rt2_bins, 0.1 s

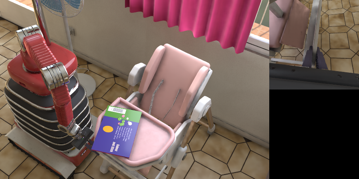R 511 -115 464, 59 17 -79, -7 -96 -26, 12. Camera 1203 -801 2092, -36 56 -75, 84 55 1

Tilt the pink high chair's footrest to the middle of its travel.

0 128 128 129 127 126 128 191
